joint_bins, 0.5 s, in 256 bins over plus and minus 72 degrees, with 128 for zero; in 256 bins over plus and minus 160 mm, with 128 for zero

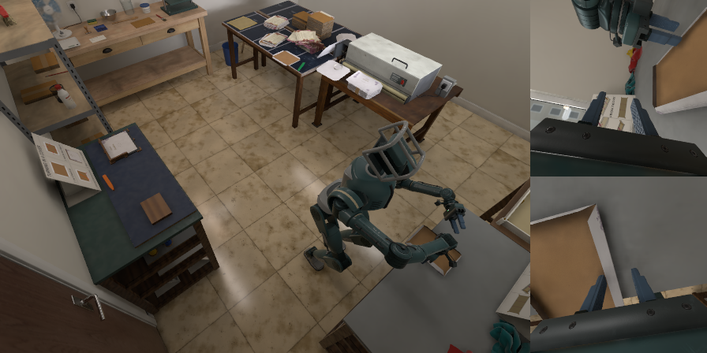R joints 100 7 -107 84 -78 75 74, 455 25 10, 0 0 -100, 0 -100 0, 44. L joints -2 26 16 123 90 -52 44, 466 224 115, 71 -70 0, 0 0 -100, 45. Torso joints 305. Base. Camera 342 -923 1358, -48 37 -80, 61 79 0

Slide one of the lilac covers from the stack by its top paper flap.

128 127 128 128 128 128 128 4 135 145 122 126 124 114 134 127 128 128 128 128
